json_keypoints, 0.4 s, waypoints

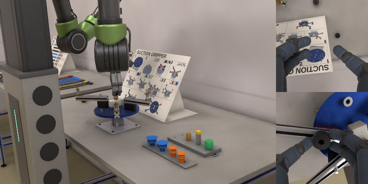R 272 113 136, 0 0 -100, -32 -95 0, 25, tips 0 -23 145, 12 20 147, -12 18 146. L 425 351 349, 0 0 -100, 26 97 0, 36, tips 0 27 145, 12 -26 147, -12 -26 147. Base. Camera -432 -1128 490, 53 81 -25, 83 -56 -5
{"right": {"points": [272.0, 112.3, 256.2, 278.8, 134.1, 136.3, 264.3, 91.4, 136.2], "thumb": [0.0, -23.1, 145.0], "index": [11.5, 19.9, 146.6], "middle": [-11.5, 18.3, 146.1]}, "left": {"points": [425.5, 350.6, 468.6, 432.5, 378.0, 348.6, 418.1, 323.5, 348.5], "thumb": [0.0, 27.2, 145.1], "index": [11.5, -26.2, 146.6], "middle": [-11.5, -26.2, 146.6]}, "base": [0.0, 0.0, 0.000]}

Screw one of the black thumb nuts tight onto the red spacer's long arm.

{"right": {"points": [272.0, 112.3, 256.2, 259.5, 138.1, 136.3, 284.2, 87.3, 136.1], "thumb": [0.0, -27.3, 144.9], "index": [11.5, 25.9, 146.9], "middle": [-11.5, 25.2, 146.3]}, "left": {"points": [425.8, 350.7, 468.4, 432.7, 378.2, 348.5, 418.2, 323.6, 348.4], "thumb": [0.0, 27.3, 145.1], "index": [11.5, -26.3, 146.6], "middle": [-11.5, -26.3, 146.5]}, "base": [0.0, -0.1, 0.000]}
